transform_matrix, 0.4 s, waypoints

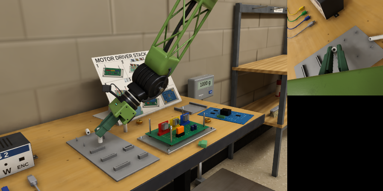R 1077 286 853, 57 51 -64, 67 -74 0, 13. Base. Camera 649 840 1157, 41 -88 -26, -91 -41 -5
matrix: 0.477 0.668 0.571 1.077 0.431 -0.744 0.511 0.286 0.766 0.003 -0.642 0.853; gripper: 0.013
base: 0.000 0.000 0.000

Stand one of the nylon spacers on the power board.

matrix: 0.410 0.773 0.484 0.982 0.498 -0.634 0.591 0.188 0.764 -0.002 -0.645 0.913; gripper: 0.000
